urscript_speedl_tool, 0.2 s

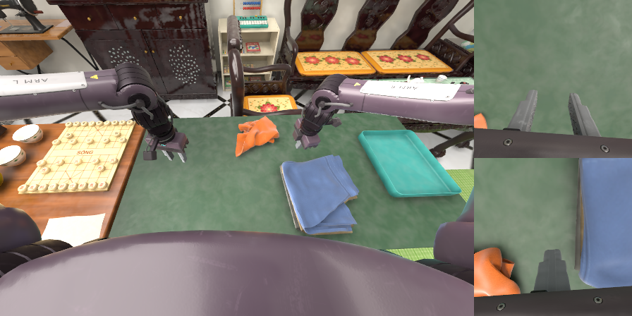R 263 539 404, 6 99 14, 19 13 -97, 0. L -215 483 306, 0 100 0, -98 0 18, 40. Base. Head 2 58. Camera 1414, 0 85 53, 100 0 0

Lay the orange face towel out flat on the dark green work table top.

speedl(in_tool([-0.019, -0.065, -0.017, 0.13, 0.04, -0.35]), a=5) # right
rq_move(230) # right
speedl(in_tool([-0.031, -0.052, 0.013, 0.00, 0.01, -0.69]), a=5) # left
rq_move(163) # left
set_base([0.000, 0.000, 0.00])
set_head([0.00, 0.00])
